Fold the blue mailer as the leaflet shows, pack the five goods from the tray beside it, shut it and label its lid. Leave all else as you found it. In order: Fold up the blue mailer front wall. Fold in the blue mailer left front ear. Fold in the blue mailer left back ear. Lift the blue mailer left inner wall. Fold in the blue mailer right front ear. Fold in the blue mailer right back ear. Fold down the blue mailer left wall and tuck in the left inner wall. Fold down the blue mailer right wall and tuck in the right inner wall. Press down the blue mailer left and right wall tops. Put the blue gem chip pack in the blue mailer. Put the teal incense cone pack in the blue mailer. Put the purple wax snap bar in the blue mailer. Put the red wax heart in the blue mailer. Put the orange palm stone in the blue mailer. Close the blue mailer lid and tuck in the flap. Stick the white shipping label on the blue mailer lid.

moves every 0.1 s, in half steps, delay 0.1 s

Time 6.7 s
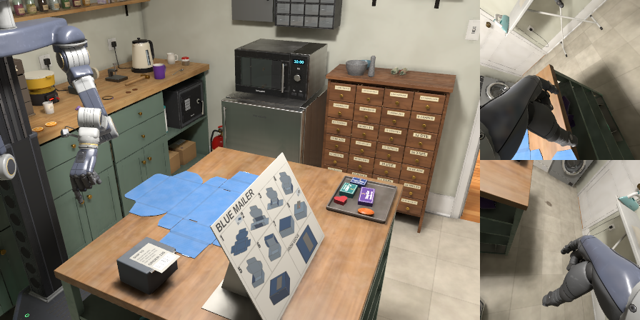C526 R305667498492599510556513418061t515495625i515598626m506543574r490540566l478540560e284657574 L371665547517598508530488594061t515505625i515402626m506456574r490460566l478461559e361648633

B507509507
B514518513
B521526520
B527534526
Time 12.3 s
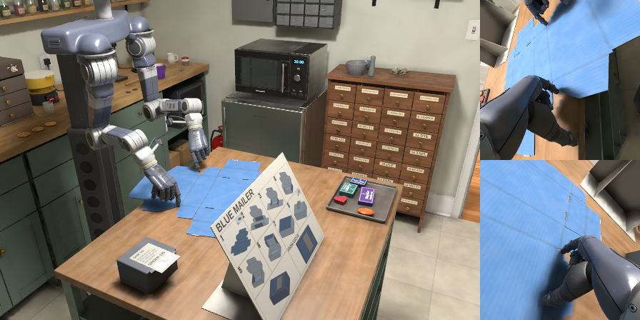C526 R428690568490599504590511457061t515495625i516598625m506543574r490540566l478540560e358653629 L451689640513598512491489599061t515505625i515402625m506456574r490460566l478461559e396657715

R551506535502482502500 L477504548502494500500
R557508539502482502500i501501500 L477504544502494500500
R565506537502482502500i502502500 L479504538502494500500
R571504535502480504500i502502499 L486504530502494500500
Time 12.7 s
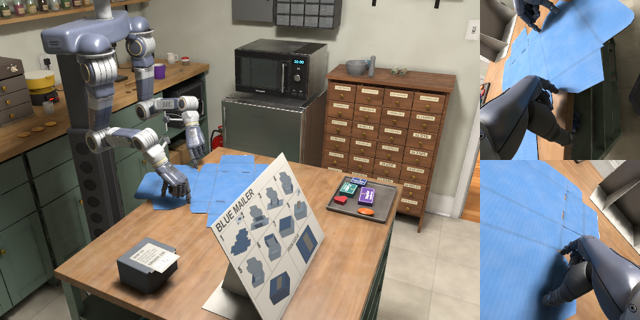C526 R440690574489599502594511468060t515495625i515596626m506543574r490540566l478540560e361655622 L446689650512598513487489598061t515505625i515401625m506456574r490460566l478461559e383657718

R577504533502480504500i502503499 L492504522i501503502
R579504531502482502500i502502499 L496504514502496502500
R581504531502484502500i502505498 L500504508502494502500
R584506529502486502500i501507497 L504502502502494500500i501506501
